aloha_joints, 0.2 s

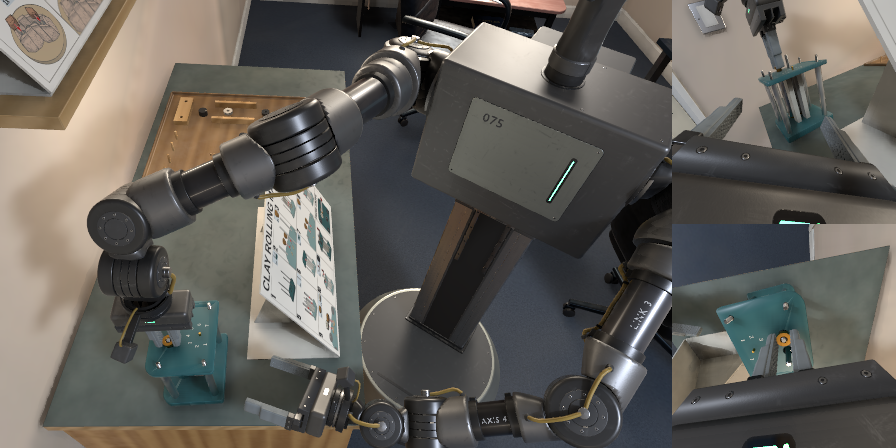R joints 105 -7 127 62 64 29 -6, 652 -351 175, 0 0 -100, 63 -78 0, 18. L joints 57 4 -99 62 19 17 -144, 600 -182 121, 29 -96 0, -83 -25 -50, 110. Torso joints 779. Base. Camera 808 41 920, -56 -31 -77, -56 83 7
[1.003, 0.076, -1.727, 1.077, 0.327, 0.303, -2.515, 1.00, 1.829, -0.123, 2.223, 1.075, 1.124, 0.513, -0.098, 0.17, 0.779, 0.000, 0.000, 0.000]

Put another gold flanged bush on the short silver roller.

[1.003, 0.076, -1.727, 1.077, 0.327, 0.303, -2.515, 1.00, 1.822, -0.122, 2.223, 1.072, 1.121, 0.509, -0.098, 0.00, 0.779, 0.000, 0.000, 0.000]
